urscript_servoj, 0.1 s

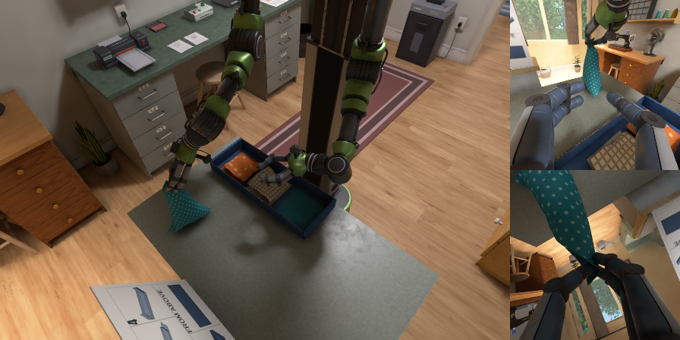R joints -31 25 64 -41 -81 -22, 695 41 222, 73 13 -67, 16 92 35, 0, tips 0 -6 146, 12 5 147, -12 4 148. L joints 28 -15 85 76 -97 -18, 446 179 189, 82 -54 -18, -55 -83 -3, 32, tips 0 25 146, 12 -23 147, -12 -24 146. Torso joints 839. Base. Camera 848 657 950, -39 -51 -77, -74 67 -7
servoj([-0.5331, 0.4388, 1.1196, -0.7124, -1.4076, -0.3891]) # right
rq_move(255) # right
set_thumb([0.000, -0.006, 0.146]) # right
set_index([0.012, 0.005, 0.147]) # right
set_middle([-0.012, 0.004, 0.148]) # right
servoj([0.4869, -0.2607, 1.4783, 1.3318, -1.6968, -0.3058]) # left
rq_move(190) # left
set_thumb([0.000, 0.025, 0.146]) # left
set_index([0.012, -0.023, 0.147]) # left
set_middle([-0.012, -0.024, 0.146]) # left
set_torso([0.839])
set_base([0.000, 0.000, 0.0000])

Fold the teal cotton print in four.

set_thumb([0.000, 0.005, 0.141]) # right
set_index([0.012, -0.004, 0.144]) # right
set_middle([-0.012, -0.006, 0.144]) # right
set_thumb([0.000, 0.026, 0.146]) # left
set_index([0.012, -0.024, 0.147]) # left
set_middle([-0.012, -0.025, 0.146]) # left
set_base([0.000, 0.000, 0.0001])
